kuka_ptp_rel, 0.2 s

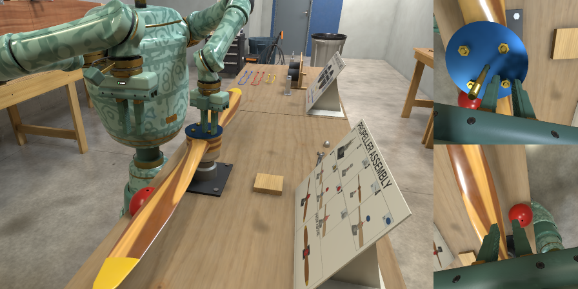R joints 99 75 -79 113 -130 131 61, 389 -379 1167, 0 0 -100, -93 -36 0, 21. L joints 119 -9 -121 91 -80 68 160, 378 -80 1055, 0 0 -100, 100 6 0, 21. Torso joints 409. Base. Camera 885 -787 1433, -50 74 -44, 83 56 0

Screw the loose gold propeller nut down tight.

L: PTP_REL {A1 -0.29, A2 0.08, A3 0.25, A4 -0.13, A5 -0.41, A6 0.38, A7 -6.55}
L: GRIP(7.0)
